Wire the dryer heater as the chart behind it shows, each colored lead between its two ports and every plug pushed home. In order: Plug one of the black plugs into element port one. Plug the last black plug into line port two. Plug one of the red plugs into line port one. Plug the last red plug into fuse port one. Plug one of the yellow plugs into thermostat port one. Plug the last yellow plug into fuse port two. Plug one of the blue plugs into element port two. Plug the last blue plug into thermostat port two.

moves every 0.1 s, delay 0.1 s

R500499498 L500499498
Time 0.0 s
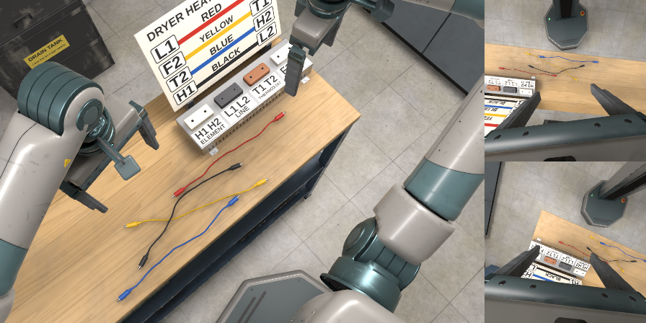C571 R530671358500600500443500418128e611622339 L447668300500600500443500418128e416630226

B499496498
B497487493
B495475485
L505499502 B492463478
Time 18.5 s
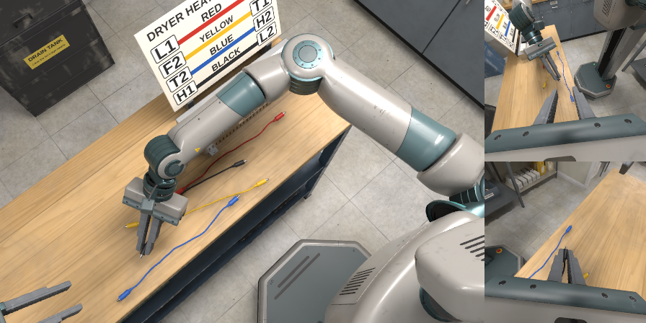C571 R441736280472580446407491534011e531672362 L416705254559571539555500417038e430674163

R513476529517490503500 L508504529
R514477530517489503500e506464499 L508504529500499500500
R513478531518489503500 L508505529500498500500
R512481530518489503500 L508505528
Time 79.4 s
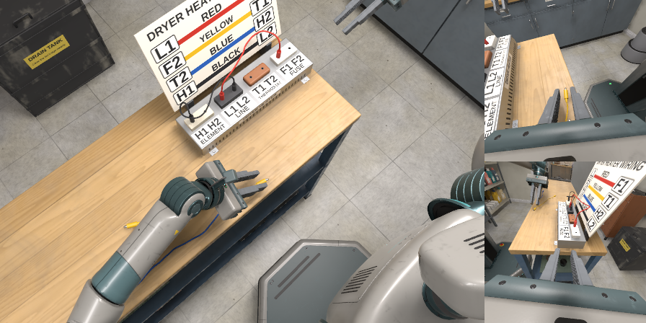C571 R563727425429553454446500584028e663678389 L508744321561571536551500414026e422704225

L500502499
L500505499
L501508499
L502510499501501500500
L502511500
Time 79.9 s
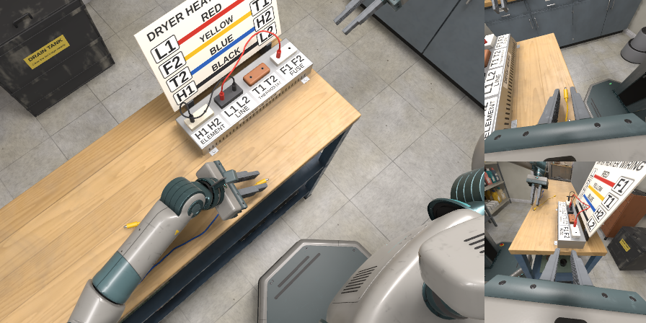C571 R563727425429553454446500584028e663678389 L508745321561571536551500414026e422705225

L502512500500501500500
L502510500500501500500
L502508500
hold
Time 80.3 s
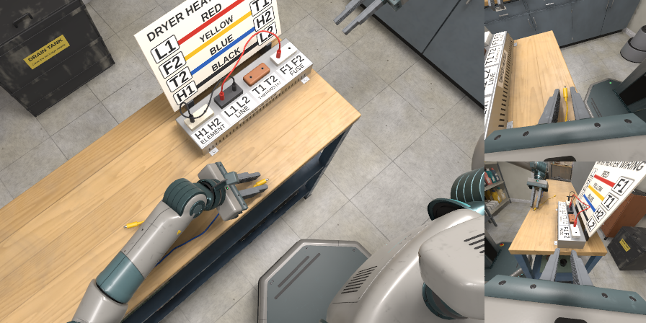C571 R563727425429553454446500584028e663678389 L509750321561571535550500413026e423708226

L501502499
hold
L500500498500500500474
hold
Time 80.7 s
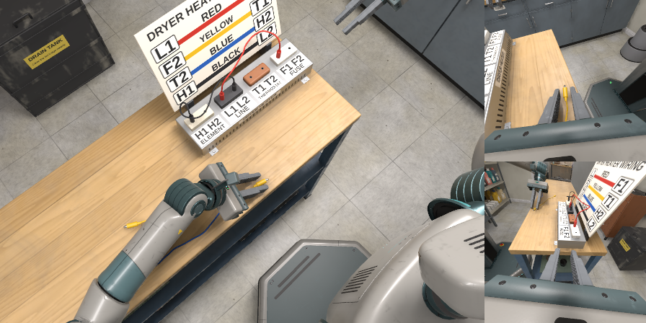C571 R563727425429553454446500584028e663678389 L509750322561571535550500413024e423708226

hold
hold
hold
hold
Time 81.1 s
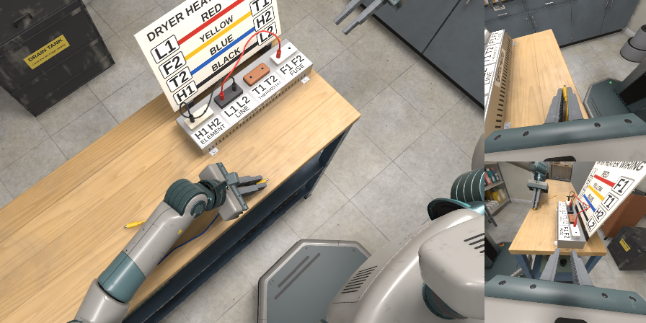C571 R563727425429553454446500584028e663678389 L509750321561571535550500413010e423708226

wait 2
L501497500
L502495503501501501500
L504491507501502502500
L506487512501503503500
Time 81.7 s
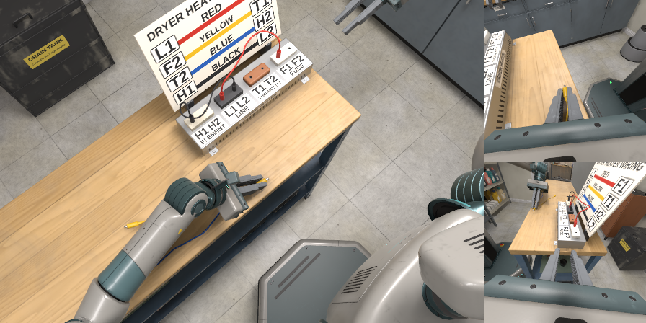C571 R563727425429553454446500584028e663678389 L510749322561571535549501413010e423708227

L509483519501504505500
L512480525502505507500
L516482531502507510500
L519485536503508513500
